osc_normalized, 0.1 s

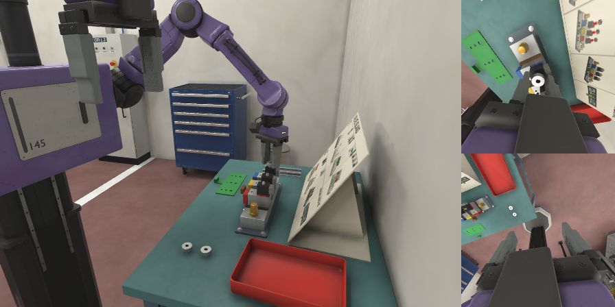R 478 -105 424, 0 0 -100, 0 -100 0, 94. L 496 419 129, 0 0 -100, 91 -42 0, 34. Base. Camera 773 -366 468, -44 82 -35, 88 47 -2

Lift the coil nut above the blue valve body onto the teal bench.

[0.000, 0.000, 0.000, 0.000, 0.000, 0.000, -1.00, 0.000, 0.000, 0.000, -0.001, -0.001, -0.313, 0.27, 0.000, 0.000, 0.000]
